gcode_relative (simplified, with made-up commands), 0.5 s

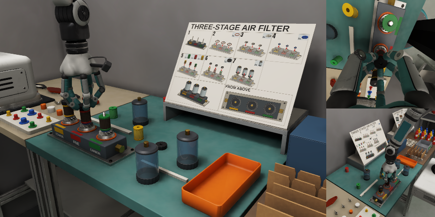R 382 77 130, 0 0 -100, -74 67 0, 30, tips 0 -23 146, 22 -7 146, 13 19 146, -14 19 146, -22 -7 146. Base. Camera -79 -615 391, 72 61 -33, 64 -77 -3

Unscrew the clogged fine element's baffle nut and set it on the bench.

G91 G1 X0.3 Y0.3 Z1.5 A-0.1 B0.2 C35.3 S15.4
